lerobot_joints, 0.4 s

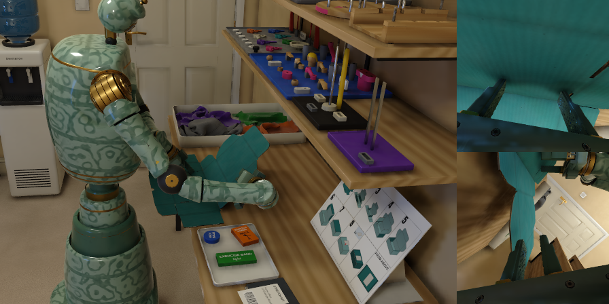R joints 37 23 -5 56 144 -124 -18, 507 -209 890, -4 98 -20, -83 8 56, 22. L joints 24 24 -78 113 12 -100 108, 351 49 758, 65 -4 -76, 7 100 0, 80. Torso joints 332. Base. Camera 116 -1636 1689, 20 88 -43, 98 -20 4
{"right_j1.pos": 37.3, "right_j2.pos": 22.8, "right_j3.pos": -5.5, "right_j4.pos": 55.7, "right_j5.pos": 143.6, "right_j6.pos": -124.1, "right_j7.pos": -17.9, "right_grip.pos": 20, "left_j1.pos": 23.7, "left_j2.pos": 23.6, "left_j3.pos": -78.3, "left_j4.pos": 113.3, "left_j5.pos": 12.5, "left_j6.pos": -100.3, "left_j7.pos": 108.1, "left_grip.pos": 73, "t1.pos": 331.7, "forward.pos": 0.0, "left.pos": 0.0, "turn_left.pos": 0.0}

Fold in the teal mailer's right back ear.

{"right_j1.pos": 35.1, "right_j2.pos": 25.9, "right_j3.pos": -8.7, "right_j4.pos": 60.9, "right_j5.pos": 137.9, "right_j6.pos": -118.6, "right_j7.pos": -7.8, "right_grip.pos": 6, "left_j1.pos": 23.7, "left_j2.pos": 23.4, "left_j3.pos": -78.3, "left_j4.pos": 112.5, "left_j5.pos": 12.8, "left_j6.pos": -99.9, "left_j7.pos": 108.2, "left_grip.pos": 73, "t1.pos": 331.4, "forward.pos": 0.0, "left.pos": 0.0, "turn_left.pos": 0.0}
